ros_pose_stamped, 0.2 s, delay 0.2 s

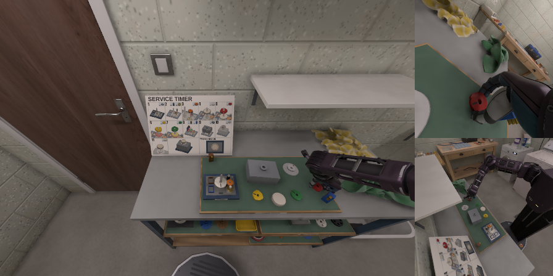R 505 -371 26, 0 -1 -100, 18 -98 1, 37, tips 12 12 105, 20 62 106, 5 63 106, -8 34 56, -18 33 50. Base. Camera 130 16 575, 70 17 -70, 23 -97 0
pose: {position: {x: 0.5047, y: -0.3711, z: 0.0265}, orientation: {x: 0.996, y: 0.089, z: 0.000, w: 0.003}}
gripper: {position: 0.0373}
thumb: {thumb_x: 0.0125, thumb_y: 0.0122, thumb_z: 0.1048}
index: {index_x: 0.0200, index_y: 0.0615, index_z: 0.1058}
middle: {middle_x: 0.0050, middle_y: 0.0627, middle_z: 0.1057}
ring: {ring_x: -0.0083, ring_y: 0.0338, ring_z: 0.0556}
little: {little_x: -0.0179, little_y: 0.0326, little_z: 0.0501}
base: {forward: 0.0000, left: 0.0000, turn_left: 0.000}

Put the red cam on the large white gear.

pose: {position: {x: 0.5047, y: -0.3710, z: 0.0256}, orientation: {x: 0.996, y: 0.089, z: 0.000, w: 0.002}}
gripper: {position: 0.0341}
thumb: {thumb_x: 0.0126, thumb_y: 0.0121, thumb_z: 0.1037}
index: {index_x: 0.0198, index_y: 0.0615, index_z: 0.1056}
middle: {middle_x: 0.0051, middle_y: 0.0544, middle_z: 0.1050}
ring: {ring_x: -0.0081, ring_y: 0.0339, ring_z: 0.0550}
little: {little_x: -0.0181, little_y: 0.0326, little_z: 0.0497}
